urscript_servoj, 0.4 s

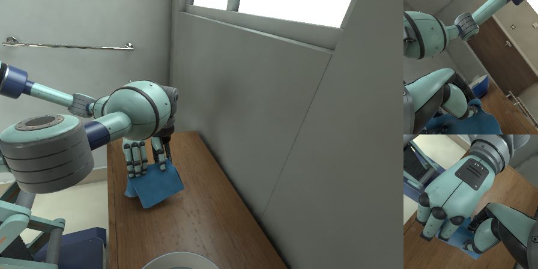R joints 98 23 -99 77 96 -88 -37, 582 -152 111, 0 -64 -77, 0 77 -64, 10, tips 15 32 126, 21 58 126, 4 56 125, -13 50 121. L joints 55 16 -59 91 101 -43 -46, 498 -158 112, -1 -63 -77, 0 77 -63, 10, tips 14 -33 125, 21 -58 126, 4 -58 125, -13 -53 122. Torso joints 319. Camera 473 -627 548, 37 76 -53, 92 -37 11
servoj([1.7179, 0.4099, -1.7289, 1.3414, 1.6781, -1.5372, -0.6501]) # right
rq_move(229) # right
set_thumb([0.015, 0.032, 0.126]) # right
set_index([0.021, 0.058, 0.126]) # right
set_middle([0.004, 0.056, 0.125]) # right
set_ring([-0.013, 0.050, 0.121]) # right
servoj([0.9624, 0.2799, -1.0338, 1.5840, 1.7672, -0.7461, -0.7994]) # left
rq_move(229) # left
set_thumb([0.014, -0.033, 0.125]) # left
set_index([0.021, -0.058, 0.126]) # left
set_middle([0.004, -0.058, 0.125]) # left
set_ring([-0.013, -0.053, 0.122]) # left
set_torso([0.319])

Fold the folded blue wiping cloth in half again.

servoj([1.6086, 0.5075, -1.6355, 1.3848, 1.7522, -1.3318, -0.7140]) # right
rq_move(255) # right
set_thumb([0.015, 0.037, 0.124]) # right
set_index([0.021, 0.055, 0.125]) # right
servoj([1.0966, 0.3062, -1.1291, 1.6120, 1.5797, -0.9059, -0.5455]) # left
rq_move(236) # left
set_thumb([0.015, -0.035, 0.124]) # left
set_index([0.021, -0.057, 0.126]) # left
